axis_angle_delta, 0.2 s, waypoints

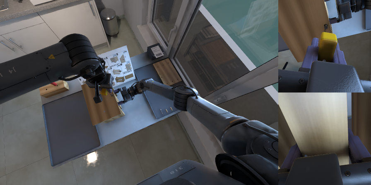R 478 59 196, 0 100 0, 100 0 0, 74. L 457 41 427, 0 0 -100, -45 -89 0, 26. Base. Camera 208 -21 965, 30 -13 -94, -40 -92 0

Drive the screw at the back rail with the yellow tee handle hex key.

right position: 0.1 0.0 0.0; rotation: 0.04 -0.05 -1.00 0.7; gripper: 6.4
left position: -0.3 -0.2 0.0; rotation: -0.01 -0.06 -1.00 0.2; gripper: 0.0
base: 0.1 0.0 0.0
